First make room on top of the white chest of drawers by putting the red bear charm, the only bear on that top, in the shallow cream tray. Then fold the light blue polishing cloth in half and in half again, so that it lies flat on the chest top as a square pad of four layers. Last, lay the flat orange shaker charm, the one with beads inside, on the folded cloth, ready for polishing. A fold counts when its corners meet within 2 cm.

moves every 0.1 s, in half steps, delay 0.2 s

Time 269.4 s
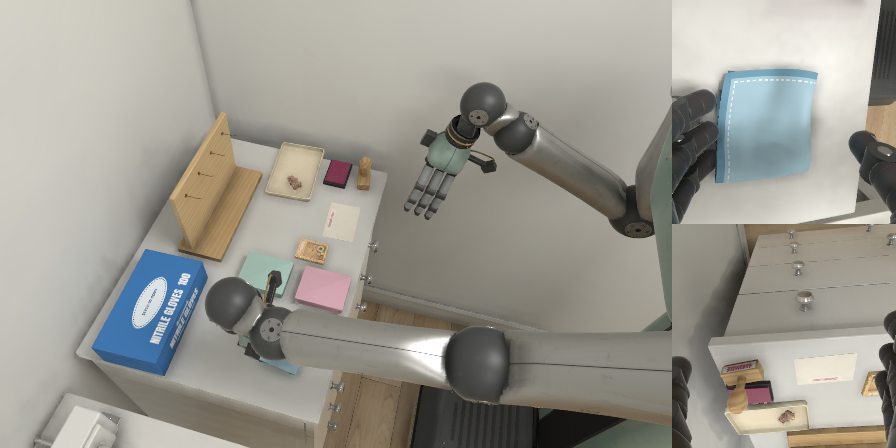C553 R554693425475597506475500403126t500425645i523574647m500574647r477574647e647673394 L485714343528595514593477470090t500555645i523447646m500447646r477447646e555650311

hold
hold
L493496500499502498500
L486496505
L494502512501500504500
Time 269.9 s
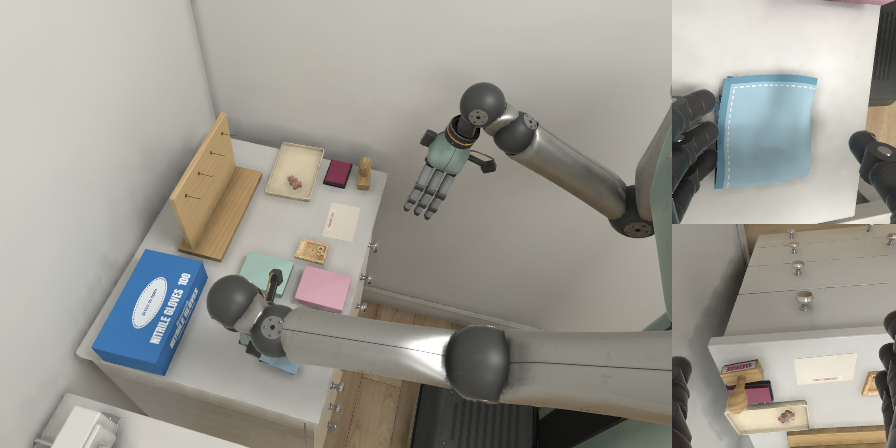C553 R554693425475597506475500403126t500425645i523574647m500574647r477574647e647673394 L486715344528595514593477470090t500555645i523447646m500447646r477447646e555650311

L506506518503498510500
L514508525504496515500
L515508526505496516500
L516510521504498512500
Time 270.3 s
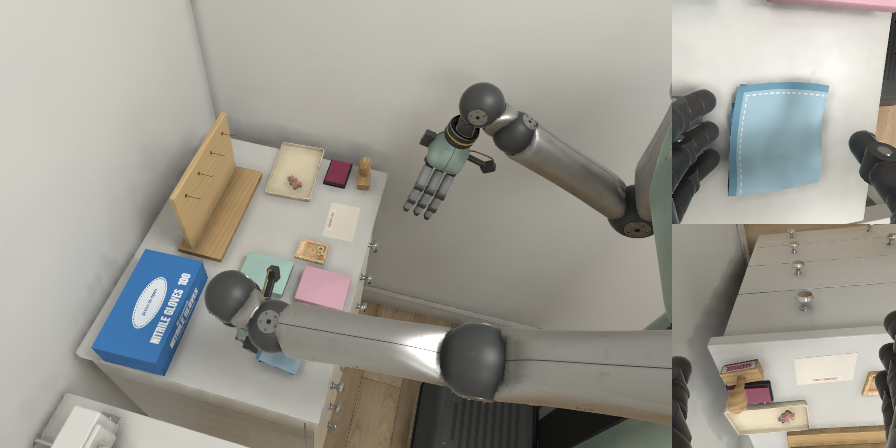C553 R554694425475597506475500403126t500425645i523574647m500574647r477574647e647673394 L484715346525596514593480470090t500555645i523447646m500447646r477447646e554649311

L511510512
L505506504501500502500
hold
hold
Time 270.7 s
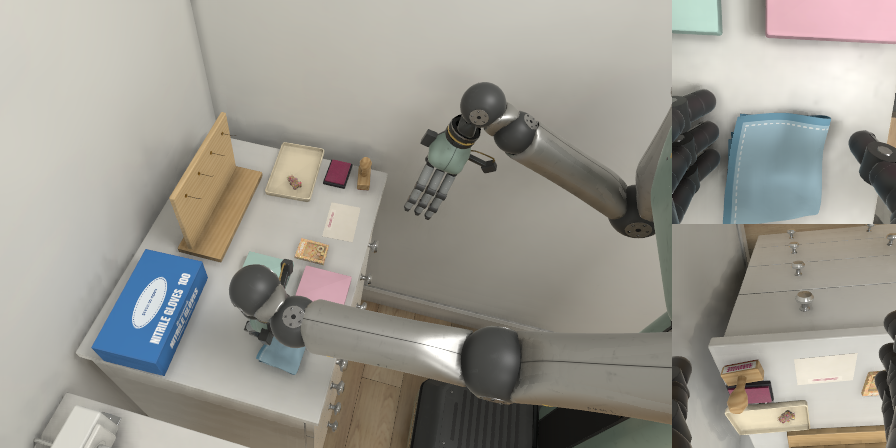C553 R554693426475597506475500403126t500425645i523574647m500574647r477574647e647673394 L487718351517597516595489471090t500555645i523447646m500447646r477447646e561654312

hold
L506500498
L510500497
L513500500r500501501
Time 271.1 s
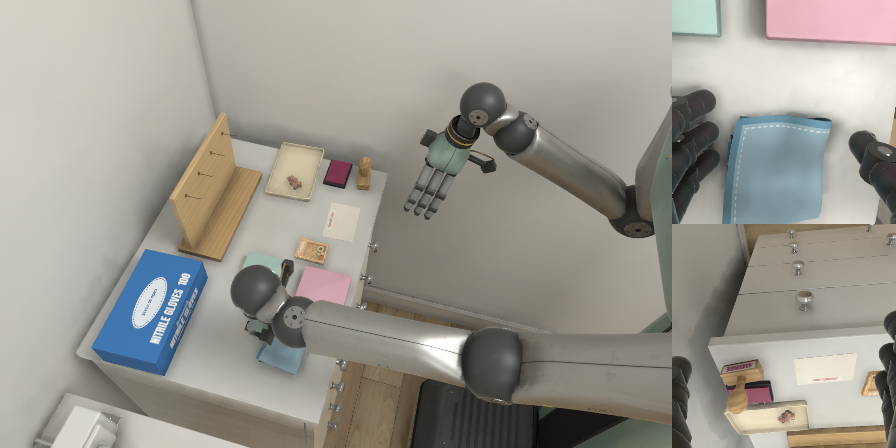C553 R554693425475597506475500403126t500425645i523574647m500574647r477574647e647673394 L487718351516597517595489471090t500555645i523447646m500447646r477446646e561654312

L512500503
L511500504r500502501
L511502504
Lr500503500
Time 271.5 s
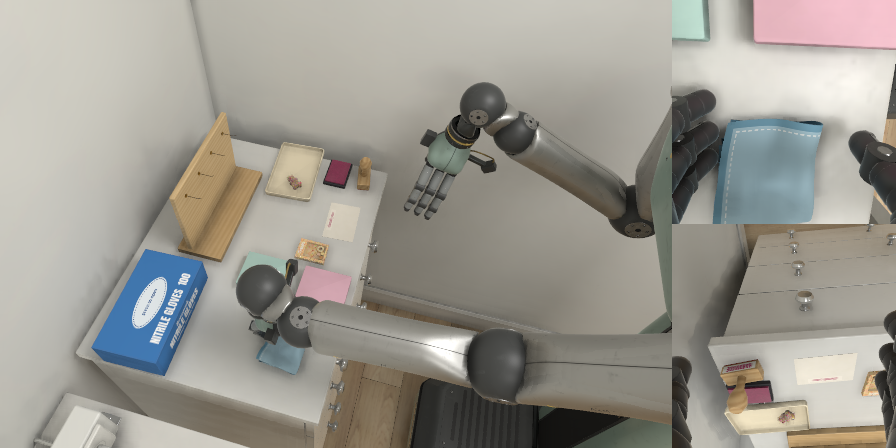C553 R554693425475597506475500403126t500425645i523574647m500574647r477574647e647673394 L489718351516597517595489471090t500555645i523447646m500447646r477445647e563655313

hold
Lr500504500
Lr500504501
L504500499
L507500502r500505501
L510500503
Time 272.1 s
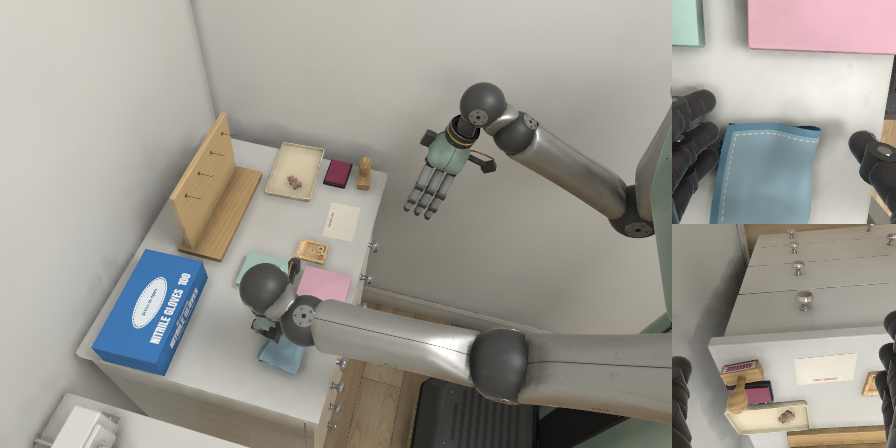C553 R554693425475597506475500403126t500425645i523574647m500574647r477574647e647673394 L489718352516597517595490471090t500555645i523447646m500447646r477445646e564656313

L511500504
L509500506
hold
hold
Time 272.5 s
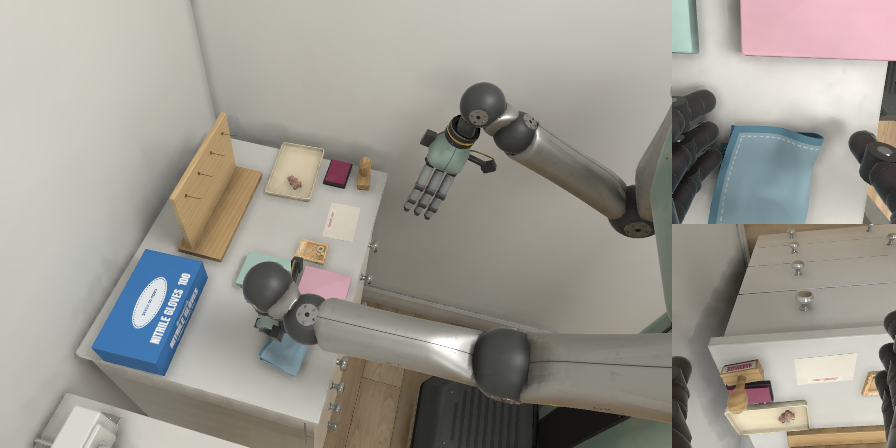C553 R554693425475597506475500403126t500425645i523574647m500574647r477574647e647673394 L491718353516597517595489471090t500555645i523447646m500447646r477448647e565656313

Lr500501500
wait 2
L497498500r500500501
L493494500
L491486502r500499500
L491480502r500498499
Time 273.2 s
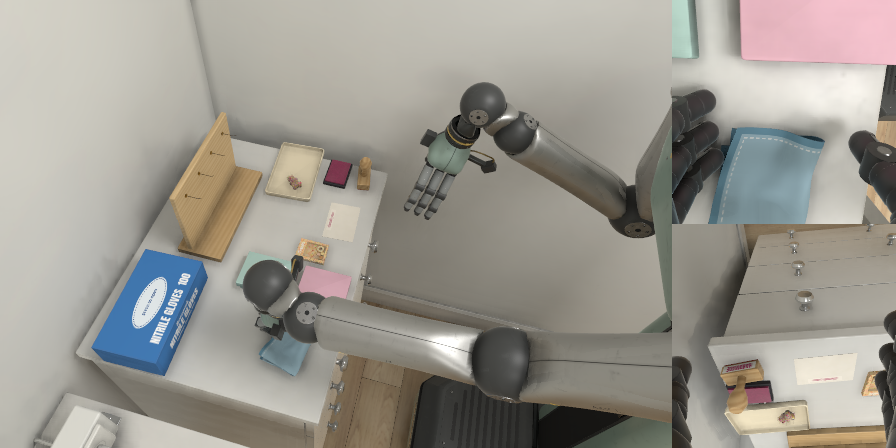C553 R554693425475597506475500403126t500425645i523574647m500574647r477574647e647673394 L491718353516597517595489471090t500555645i523447646m500447646r477449647e565656313

L496484501
hold
hold
hold
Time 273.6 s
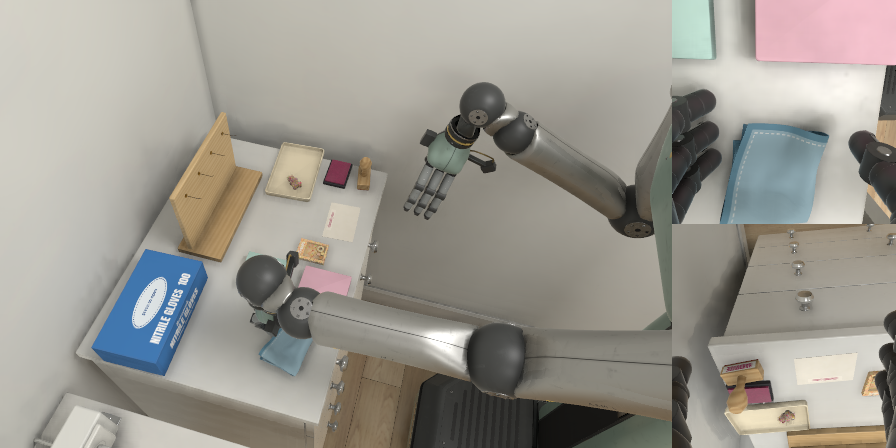C553 R554693426475597506475500403126t500425645i523574647m500574647r477574647e647673394 L489715354517597517595489471090t500555645i523447646m500447646r477447647e563655314

L492498496499498508500t500499500r500501500
L484500492495496516500i500501500m500501500
L483502490495494516500
L482502493496494515500
L486506495497498510500
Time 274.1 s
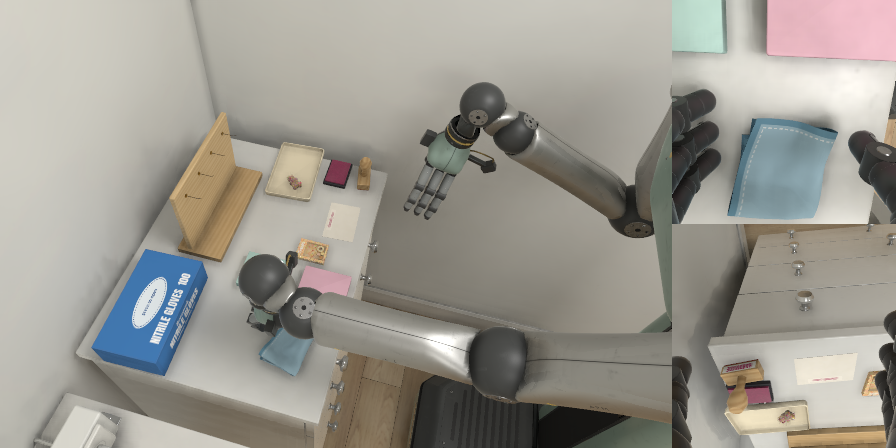C553 R554693426475597506475500403126t500425645i523574647m500574647r477574647e647673394 L487715353511598515596494473090t500555644i523447646m500447646r477447646e564656313

L493510498
L494512499
L494510499
L493506500
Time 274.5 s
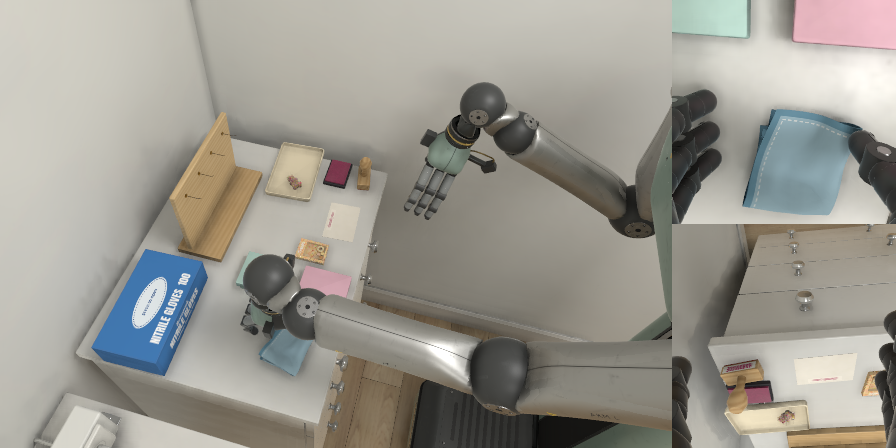C553 R554693425475597506475500403126t500425645i523574647m500574647r477574647e647673394 L483717352504599513597500475089t500554644i523448646m500448646r477448646e564657310

L490502500
L490502500
L492502499
L494498499
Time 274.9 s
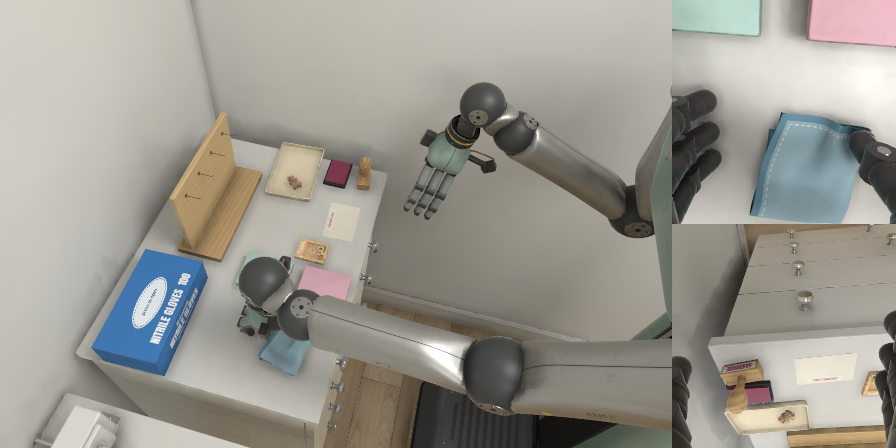C553 R554693425475597506475500403126t500425645i523574647m500574647r477574647e647673394 L481719352504599513597500475089t500554644i523448646m500448646r477448646e561655309

hold
hold
hold
L502492499
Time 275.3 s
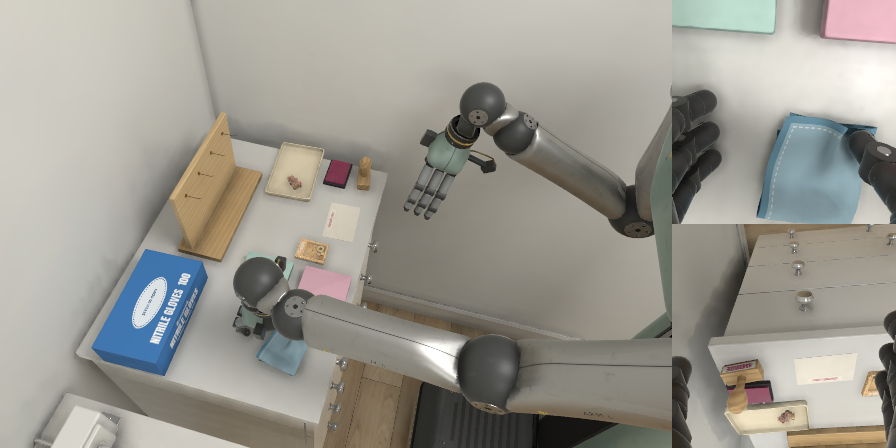C553 R554693425475597506475500403126t500425645i523574647m500574647r477574647e647673394 L480719353503599513597500475089t500554644i523448646m500448646r477448646e560654309

L502486499
L502482499
L501482502498500501500t500498500i500503500m500502500r500502500
L494476505492500499500i500502500
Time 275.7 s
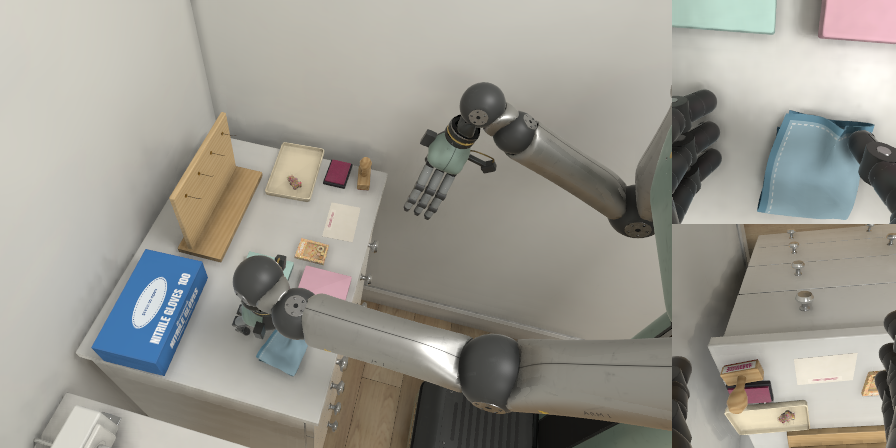C553 R554693425475597506475500403126t500425645i523574647m500574647r477574647e647673394 L480718352503599513597500475089t500554644i523448646m500448646r477448646e560654310

L488470507482500496500t500497500i500502500
L484470509479500496500i500503500m500503500r500503500
L486474508483500498500i500502500m500501500r500502500
L492482503492502499500t500498500i500502500m500502500r500502500
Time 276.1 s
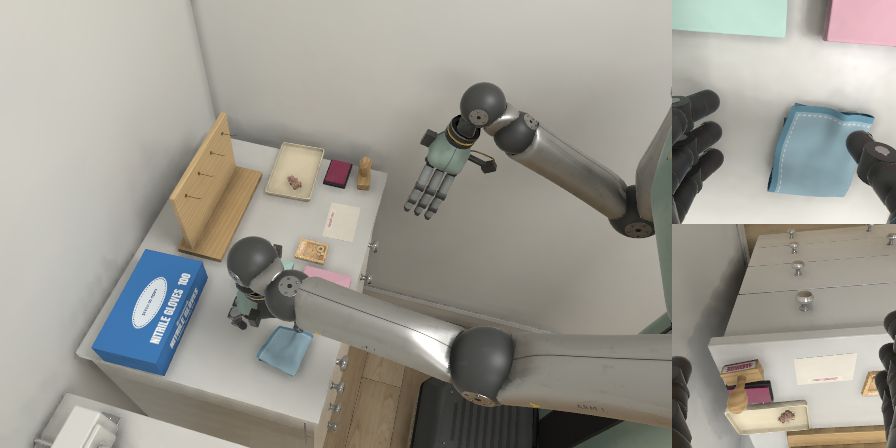C553 R554693425475597506475500403126t500425645i523574647m500574647r477574647e647673394 L478712354505600504597496475085t500553644i523450646m500449646r477449646e556651311

L500492500497500500500
Li500502500m500502500r500502500
Lt500498500m500502500r500502500
Lt500500501i500501500m500501500r500501500
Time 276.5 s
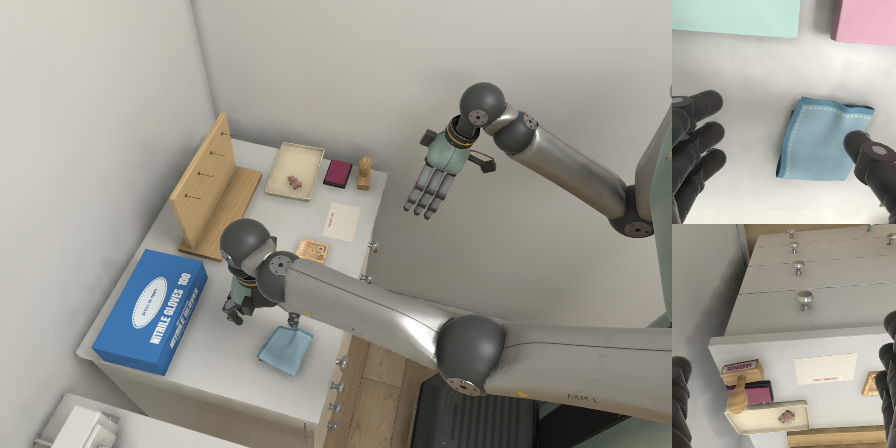C553 R554693426475597506475500403126t500425645i523574647m500574647r477574647e647673394 L476710355506600498597494475082t500551644i523451646m500451646r477451646e551646313

R502502499 Lt500499500
R502508499e498510501 Li500499500e493502500
R502514499e497518502 L503496498t500499500e493512500
R502518499e497524502 Le497520502
R502524499e497528502 Le499524506
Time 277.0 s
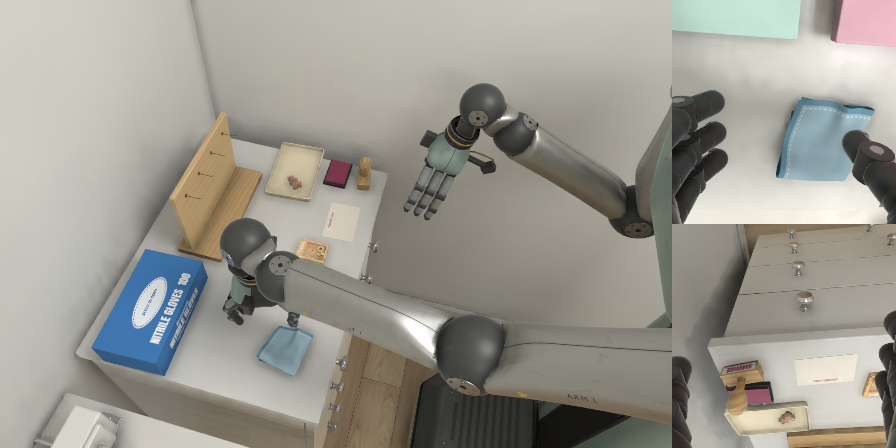C553 R554695425475597506475500403126t500425645i523574647m500574647r477574647e647673394 L476710355506600498597494475080t500550645i523452646m500452646r477452646e551646313

R502530499e498532501 Le498528507
R502534499e497536500 Le498530507
R502536499e497538500 Le497532510
R502538499e498540501 Le496532508
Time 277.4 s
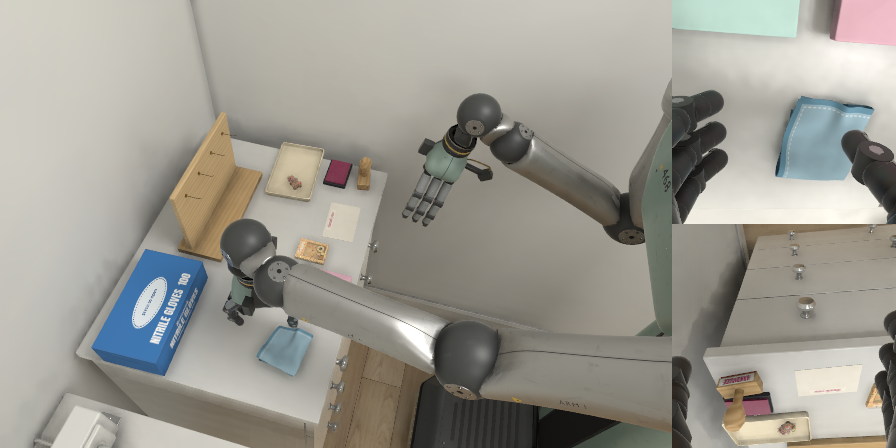C553 R554699425475597506475500403126t500425645i523574647m500574647r477574647e647679394 L476710354506600498597494475080t500550645i523452646m500452646r477452646e552652313

R502538499e498540501 Le496532508
R502538499e498540501 Le496530508
R502540499e498540501 Le494530509
R502538499e498540501 Le494530509
